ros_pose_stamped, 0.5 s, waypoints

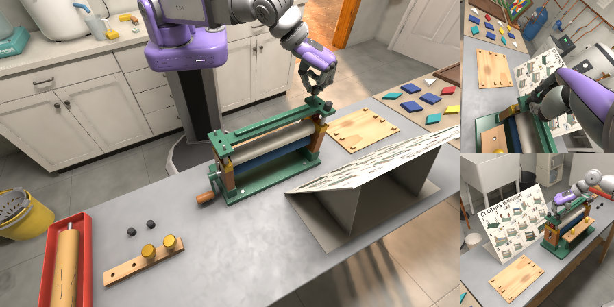R 500 457 259, 5 7 -100, 37 93 8, 7, tips 15 36 121, 24 63 123, 6 54 122, -8 29 64, -17 31 57. Base. Camera 991 240 586, -65 -4 -76, 2 100 -7
pose: {position: {x: 0.5000, y: 0.4573, z: 0.2591}, orientation: {x: 0.187, y: 0.981, z: 0.038, w: 0.019}}
gripper: {position: 0.0073}
thumb: {thumb_x: 0.0148, thumb_y: 0.0361, thumb_z: 0.1214}
index: {index_x: 0.0239, index_y: 0.0629, index_z: 0.1228}
middle: {middle_x: 0.0064, middle_y: 0.0538, middle_z: 0.1223}
ring: {ring_x: -0.0077, ring_y: 0.0290, ring_z: 0.0641}
little: {little_x: -0.0171, little_y: 0.0312, little_z: 0.0566}
base: {forward: 0.0000, left: 0.0000, turn_left: 0.000}

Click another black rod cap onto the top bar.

pose: {position: {x: 0.5004, y: 0.4592, z: 0.2529}, orientation: {x: 0.187, y: 0.981, z: 0.039, w: 0.010}}
gripper: {position: 0.0000}
thumb: {thumb_x: 0.0171, thumb_y: 0.0503, thumb_z: 0.1162}
index: {index_x: 0.0215, index_y: 0.0495, index_z: 0.1190}
middle: {middle_x: 0.0065, middle_y: 0.0526, middle_z: 0.1218}
ring: {ring_x: -0.0079, ring_y: 0.0292, ring_z: 0.0631}
little: {little_x: -0.0165, little_y: 0.0312, little_z: 0.0576}
